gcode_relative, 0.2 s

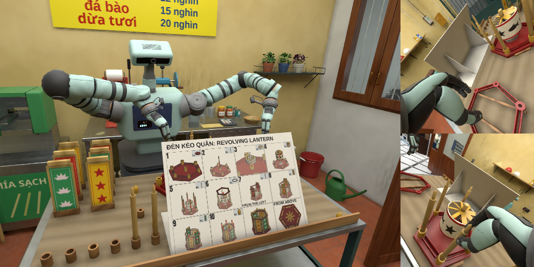R 335 6 178, 3 28 -96, 98 17 8, 3, tips 13 28 104, 13 49 105, 5 38 53. L 420 412 186, 0 0 -100, -82 57 0, 40, tips 13 -13 104, 18 -66 105, 4 -66 105. Base. Camera 1193 -221 510, -87 37 -33, 39 92 3

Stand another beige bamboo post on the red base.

T1 G91 G1 X0.3 Y0.6 Z-4.8 A0.0 B0.0 C0.0 S0.0
T2 G91 G1 X0.0 Y0.0 Z0.0 A0.0 B0.0 C0.0 S40.3
